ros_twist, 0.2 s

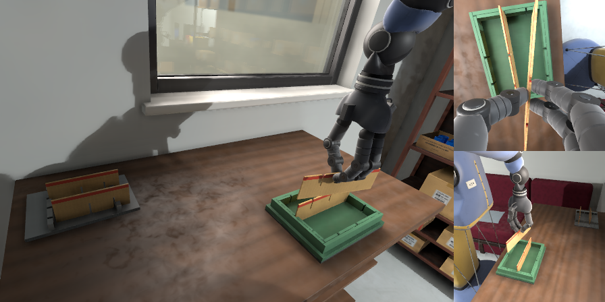R 495 -217 177, -2 2 -100, -97 24 2, 0, tips 0 -11 176, 15 10 177, -15 10 178. Camera 264 282 447, 70 -54 -46, -56 -82 11

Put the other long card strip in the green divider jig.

twist: {linear: {x: -0.044, y: -0.069, z: -0.061}, angular: {x: -0.01, y: -0.01, z: 0.47}}
gripper: {position: 0.000}
thumb: {thumb_x: 0.000, thumb_y: 0.000, thumb_z: 0.000}
index: {index_x: 0.000, index_y: 0.005, index_z: 0.004}
middle: {middle_x: 0.000, middle_y: -0.006, middle_z: -0.001}
